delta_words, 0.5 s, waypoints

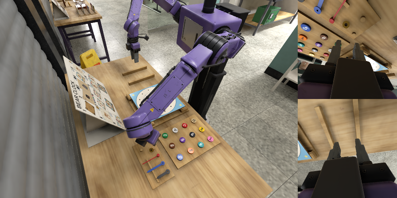R -102 512 858, 0 100 -1, -47 1 88, 40. L 0 561 296, 19 94 27, -85 1 53, 33. Base. Camera 646, -1 73 69, 100 2 0

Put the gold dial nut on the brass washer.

R right 0 tipaway 0 L left 5 down 37 near 27 tipaway 1 cw 2 B500500500
